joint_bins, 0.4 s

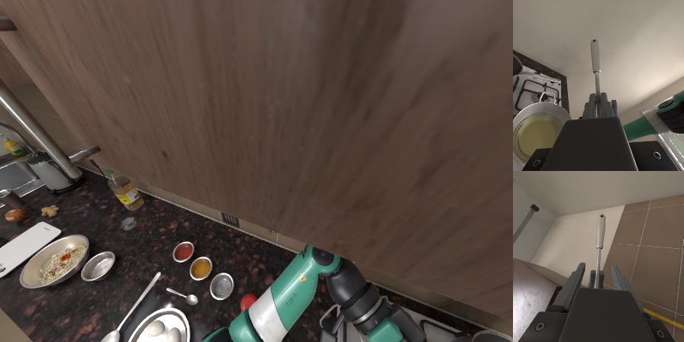R joints -33 -21 125 58 63 8, 298 -227 390, 67 -47 57, 53 -23 -81, 50. L joints -24 57 56 -94 97 165, 340 -215 415, -48 -87 -12, -58 21 79, 8. Torso joints 385. Base. Camera 275 39 772, 68 35 -64, 46 -89 0

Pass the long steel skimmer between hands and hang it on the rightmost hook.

128 128 128 128 128 128 159 128 128 127 128 128 128 0 128 147 47 172
